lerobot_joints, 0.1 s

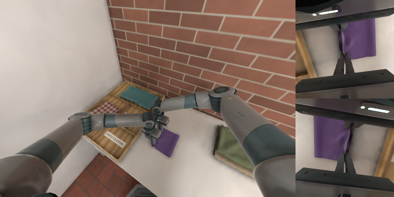R joints 75 15 -116 84 80 -69 -75, 554 -86 816, -9 -14 -99, 50 85 -17, 6. L joints 53 18 -90 99 60 -76 51, 457 -27 817, -8 -16 -98, -50 -85 18, 6. Torso joints 859. Base. Head 2 45. Camera 138 3 1586, 70 2 -71, 3 -100 0
{"right_j1.pos": 74.7, "right_j2.pos": 14.8, "right_j3.pos": -115.6, "right_j4.pos": 83.7, "right_j5.pos": 79.7, "right_j6.pos": -69.2, "right_j7.pos": -74.6, "right_grip.pos": 5, "left_j1.pos": 53.4, "left_j2.pos": 17.9, "left_j3.pos": -90.0, "left_j4.pos": 98.8, "left_j5.pos": 59.5, "left_j6.pos": -76.3, "left_j7.pos": 50.9, "left_grip.pos": 5, "t1.pos": 858.5, "forward.pos": 0.0, "left.pos": 0.0, "turn_left.pos": 0.0, "pan.pos": 1.9, "tilt.pos": 45.0}

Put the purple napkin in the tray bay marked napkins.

{"right_j1.pos": 75.0, "right_j2.pos": 14.9, "right_j3.pos": -115.5, "right_j4.pos": 83.9, "right_j5.pos": 79.7, "right_j6.pos": -69.4, "right_j7.pos": -74.5, "right_grip.pos": 5, "left_j1.pos": 53.6, "left_j2.pos": 17.9, "left_j3.pos": -90.0, "left_j4.pos": 98.9, "left_j5.pos": 60.0, "left_j6.pos": -76.7, "left_j7.pos": 51.0, "left_grip.pos": 5, "t1.pos": 858.3, "forward.pos": -0.2, "left.pos": -0.2, "turn_left.pos": 0.0, "pan.pos": 1.8, "tilt.pos": 45.0}
